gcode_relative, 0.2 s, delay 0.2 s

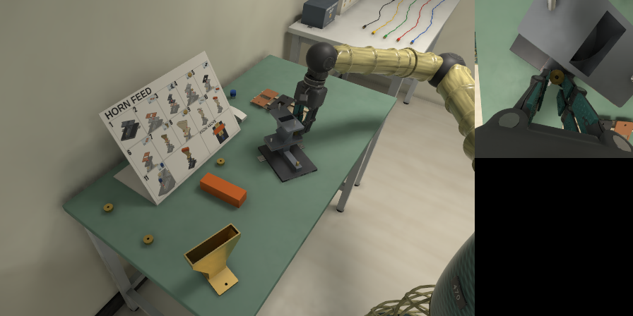R 525 -518 92, 11 14 -98, 80 -60 0, 24. Base. Camera 597 354 781, 11 -70 -70, -99 -17 1

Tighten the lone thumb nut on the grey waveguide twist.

G91 G1 X-1.4 Y1.6 Z0.1 A0.2 B0.2 C-7.0 S12.9
